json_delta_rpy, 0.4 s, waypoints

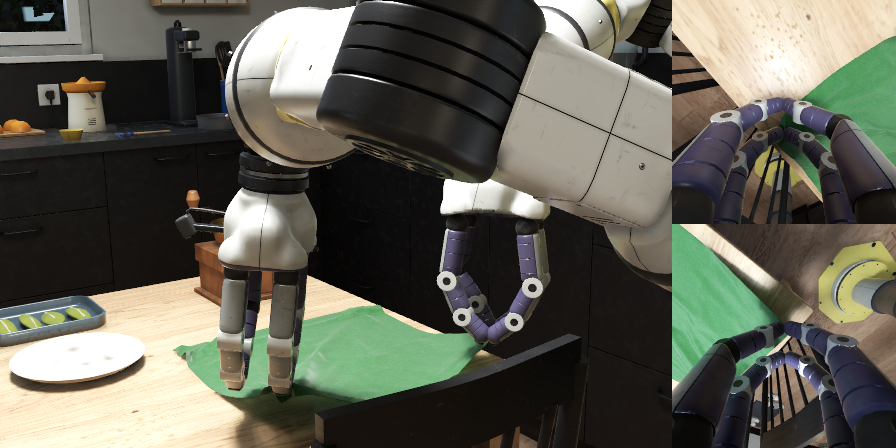R 547 88 834, -2 11 -99, -98 -19 0, 0, tips 29 -10 235, 29 12 235, -29 11 235, -29 -8 235. L 743 376 827, 10 4 -99, 46 -89 1, 0, tips 29 7 235, 29 -11 236, -29 -13 235, -29 11 235. Camera 131 1174 1232, 51 -83 -21, -85 -52 -2

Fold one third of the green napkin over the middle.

{"right": {"position": {"x": 17.7, "y": -6.8, "z": 45.7}, "rotation": {"roll": -0.1, "pitch": 0.3, "yaw": -16.2}, "thumb": {"thumb_x": 0.2, "thumb_y": 25.0, "thumb_z": -12.6}, "index": {"index_x": 0.0, "index_y": -35.0, "index_z": -18.3}, "middle": {"middle_x": 0.0, "middle_y": -32.9, "middle_z": -16.9}, "ring": {"ring_x": 0.0, "ring_y": 34.9, "ring_z": -19.2}}, "left": {"position": {"x": 4.7, "y": 0.8, "z": 39.5}, "rotation": {"roll": 0.2, "pitch": 0.2, "yaw": 16.1}, "thumb": {"thumb_x": 0.0, "thumb_y": -24.5, "thumb_z": -12.5}, "index": {"index_x": 0.0, "index_y": 35.8, "index_z": -18.7}, "middle": {"middle_x": 0.0, "middle_y": 34.6, "middle_z": -17.6}, "ring": {"ring_x": 0.0, "ring_y": -33.4, "ring_z": -17.5}}}
